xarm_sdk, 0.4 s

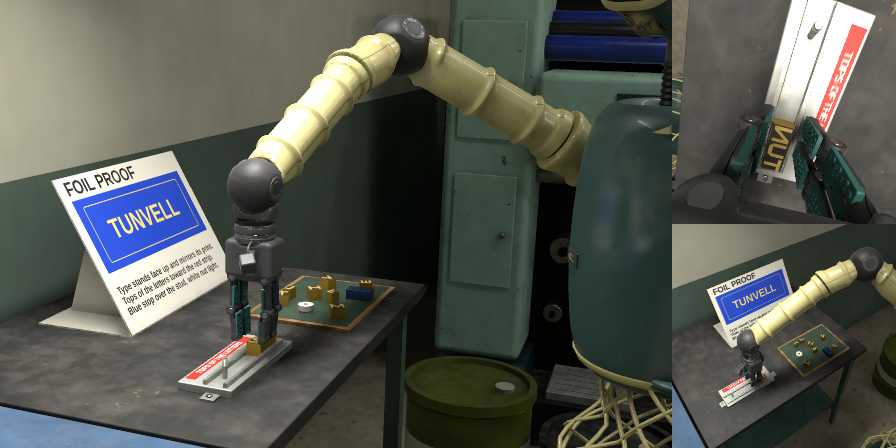R 760 212 62, 0 1 -100, 94 -34 0, 33. Base. Camera 632 1560 536, 0 -98 -22, -100 -1 2
arm.set_servo_cartesian([759.9, 211.9, 61.6, 179.9, -0.3, 70.2])
arm.set_gripper_position(253)
base.move(0.0, 0.0, 0.0)

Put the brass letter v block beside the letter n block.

arm.set_servo_cartesian([735.3, 117.9, 74.5, 180.0, -0.4, 65.4])
base.move(-0.1, 0.0, 0.0)
